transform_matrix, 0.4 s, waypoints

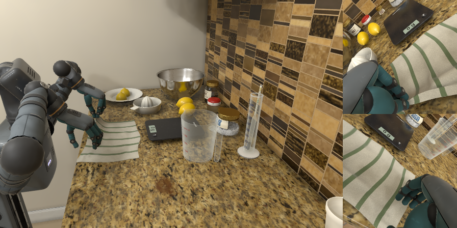R 266 -97 53, 0 0 -100, 100 -1 0, 46, tips 15 16 124, 21 77 126, 4 77 125, -12 78 122, -27 80 109. L 290 122 56, 1 0 -100, -100 2 -1, 0, tips 14 -36 126, 20 -48 125, 4 -46 125, -12 -47 122, -28 -49 110. Camera 405 -845 484, 18 89 -42, 98 -20 0
right matrix: 0.014 1.000 0.003 0.266 1.000 -0.014 0.001 -0.097 0.001 0.003 -1.000 0.053; gripper: 0.046; thumb: 0.015 0.016 0.124; index: 0.021 0.077 0.126; middle: 0.004 0.077 0.125; ring: -0.012 0.078 0.122; little: -0.027 0.080 0.109
left matrix: -0.016 -1.000 0.006 0.290 -1.000 0.016 0.005 0.122 -0.005 -0.006 -1.000 0.056; gripper: 0.000; thumb: 0.014 -0.036 0.126; index: 0.020 -0.048 0.125; middle: 0.004 -0.046 0.125; ring: -0.012 -0.047 0.122; little: -0.028 -0.049 0.110

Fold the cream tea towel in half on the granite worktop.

right matrix: 0.015 1.000 0.002 0.261 1.000 -0.015 0.001 -0.095 0.001 0.002 -1.000 0.052; index: 0.021 0.078 0.126; middle: 0.004 0.077 0.126; ring: -0.012 0.077 0.121; little: -0.027 0.079 0.109
left matrix: -0.016 -1.000 0.007 0.290 -1.000 0.016 0.003 0.122 -0.003 -0.007 -1.000 0.056; thumb: 0.016 -0.059 0.118; index: 0.020 -0.038 0.120; middle: 0.004 -0.043 0.123; ring: -0.012 -0.048 0.122; little: -0.027 -0.049 0.110
